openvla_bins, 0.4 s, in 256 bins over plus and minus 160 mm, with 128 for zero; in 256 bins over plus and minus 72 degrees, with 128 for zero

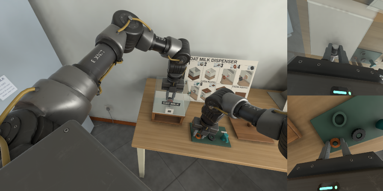R 301 217 682, 0 70 71, 94 23 -23, 32. L 151 15 714, -1 75 66, 99 11 -11, 21. Base. Camera 655, 0 -71 -71

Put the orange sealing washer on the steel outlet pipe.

128 122 122 128 128 128 52 128 128 128 128 128 128 0 128 128 128
